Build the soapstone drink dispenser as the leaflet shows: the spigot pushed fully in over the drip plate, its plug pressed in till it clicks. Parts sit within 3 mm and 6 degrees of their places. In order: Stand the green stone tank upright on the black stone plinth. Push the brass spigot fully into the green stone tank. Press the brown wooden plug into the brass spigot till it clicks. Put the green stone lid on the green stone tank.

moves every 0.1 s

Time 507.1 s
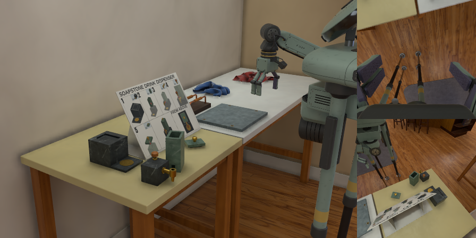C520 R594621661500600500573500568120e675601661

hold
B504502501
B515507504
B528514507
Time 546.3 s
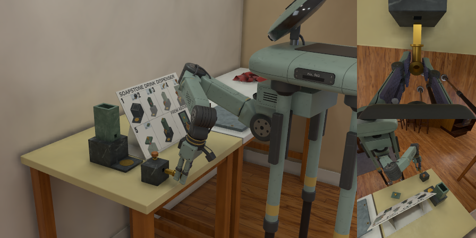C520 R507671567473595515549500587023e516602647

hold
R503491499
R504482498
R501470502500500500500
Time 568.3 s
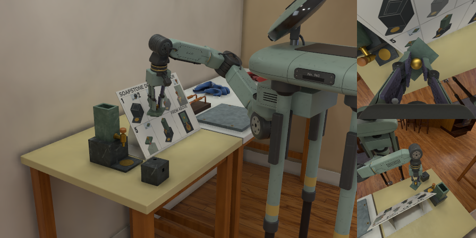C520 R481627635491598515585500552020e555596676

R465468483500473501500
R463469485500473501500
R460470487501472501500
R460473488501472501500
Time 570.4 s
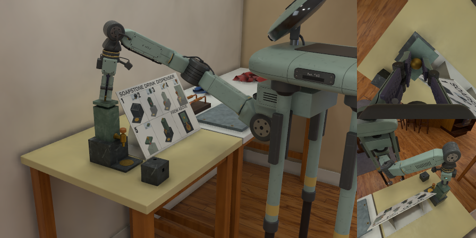C520 R433614622482598497485501599020e519597648

R500506500
R499505500
R499503500
hold
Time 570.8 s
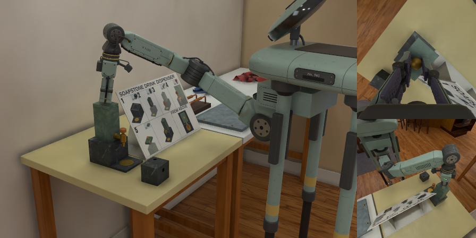C520 R433616622482598497485500599020e519598649

hold
R500501499500500501521
hold
R500501500499500500500
hold
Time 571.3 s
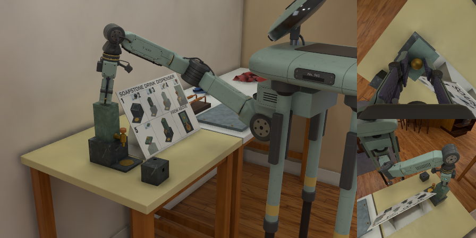C520 R433616622482598497485500599034e520598649

hold
hold
hold
hold
R504492500
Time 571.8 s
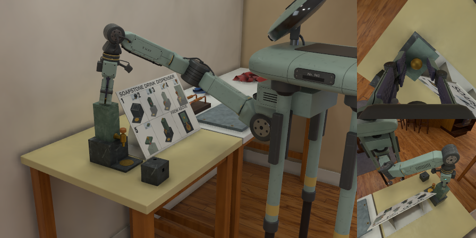C520 R433616622482598497485501599041e520598649

R510484500500500500529
R522478500
R533478499
R541481500
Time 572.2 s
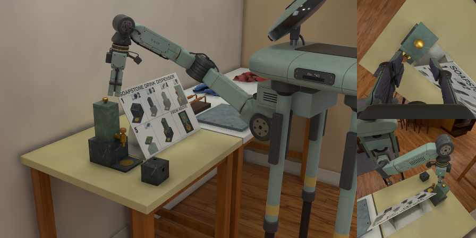C520 R444607622481598497485500599056e525595653

R543486500
R535492500
R524497501
R512499501
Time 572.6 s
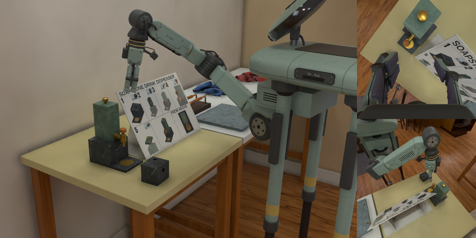C520 R457604623481598497485500599070e534593662

R503500500
hold
hold
hold
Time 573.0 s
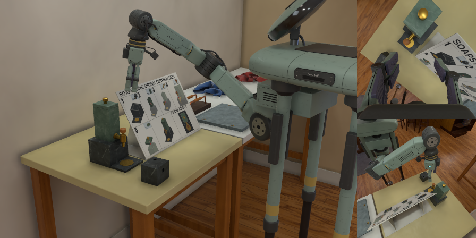C520 R458604622482598497485501599070e534593662

hold
hold
hold
hold
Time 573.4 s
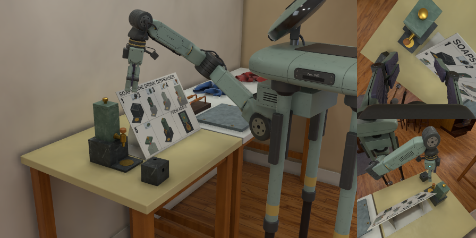C520 R458604622482598497485501599070e534593662

hold
